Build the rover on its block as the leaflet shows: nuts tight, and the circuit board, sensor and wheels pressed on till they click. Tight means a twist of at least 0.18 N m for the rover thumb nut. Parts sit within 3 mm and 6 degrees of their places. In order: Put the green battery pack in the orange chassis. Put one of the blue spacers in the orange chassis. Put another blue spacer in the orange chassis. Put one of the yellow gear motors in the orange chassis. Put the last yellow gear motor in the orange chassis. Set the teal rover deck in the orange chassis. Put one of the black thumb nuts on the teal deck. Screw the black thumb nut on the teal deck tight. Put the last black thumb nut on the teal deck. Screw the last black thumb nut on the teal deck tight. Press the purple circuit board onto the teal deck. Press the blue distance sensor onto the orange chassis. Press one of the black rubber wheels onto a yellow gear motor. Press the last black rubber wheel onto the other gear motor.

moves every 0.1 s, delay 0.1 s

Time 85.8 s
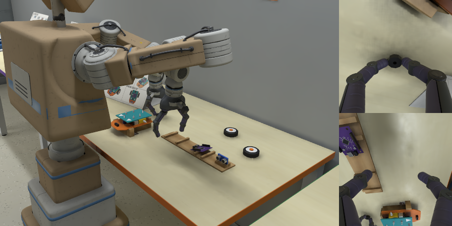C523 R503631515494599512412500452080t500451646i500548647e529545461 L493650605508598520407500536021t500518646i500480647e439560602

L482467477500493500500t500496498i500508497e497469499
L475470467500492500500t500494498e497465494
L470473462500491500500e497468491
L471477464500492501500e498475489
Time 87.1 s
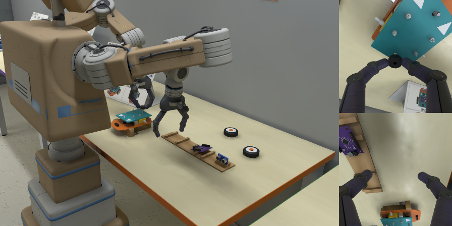C523 R503631515494599512412500452080t500451646i500548647e529545461 L476633582504598521402500518020t500518645i500481646e437538598

L498503501499508499500
L498504500
L498505500500502500500
L498505500
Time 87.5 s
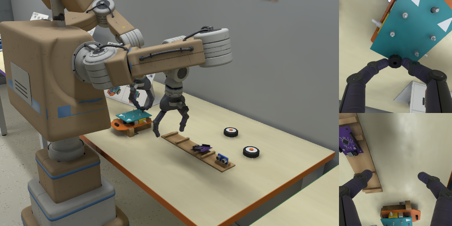C523 R503631515494599512412500452080t500451646i500548647e529545461 L476635582506598520404501526020t500518645i500481646e437539600

L498504500
hold
L498499500
hold
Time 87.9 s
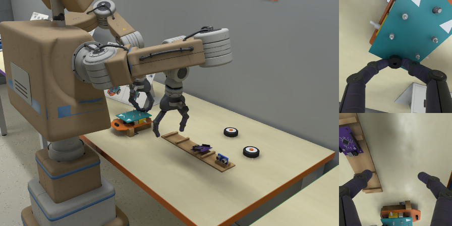C523 R503631515494599512412500452080t500451646i500548647e529545461 L476636582506598520404501527020t500518645i500481646e437540600

L499499500
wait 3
Lt500496499
Lt500498499i500503499
Lt500501500i500499500
Lt500502500i500497500
Lt500503500i500496500
Lt500503500
Lt500503500i500499500
